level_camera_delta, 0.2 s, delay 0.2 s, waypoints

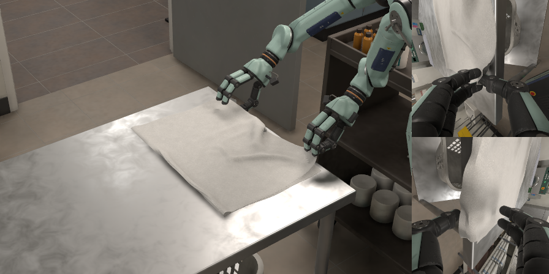R 82 1187 1903, -64 62 -45, -51 -78 -36, 80, tips 0 -52 176, 15 50 178, -15 50 178. L 307 1149 1599, -61 66 -43, 54 75 39, 0, tips 0 8 174, 15 -7 174, -15 -6 173. Camera 1191, 0 57 82, 100 0 0

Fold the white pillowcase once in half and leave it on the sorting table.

R499490502500499500501t500500501i500500500m500500500 L500501500t500492497i500509496m500507497
